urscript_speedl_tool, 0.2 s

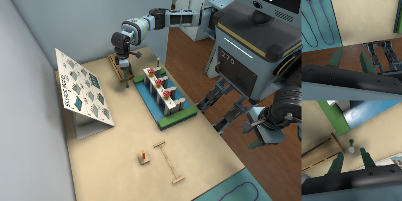R -141 638 693, -1 100 0, 19 0 -98, 48. L 359 525 236, 1 100 1, -6 -1 100, 48. Base. Camera 757, 1 79 61, 100 -1 0

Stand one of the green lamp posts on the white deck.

speedl(in_tool([0.004, -0.004, 0.107, 0.00, 0.00, 0.04]), a=5) # right
rq_move(137) # right
speedl(in_tool([0.000, 0.000, 0.000, 0.00, 0.00, 0.00]), a=5) # left
rq_move(143) # left
set_base([0.000, 0.000, 0.00])
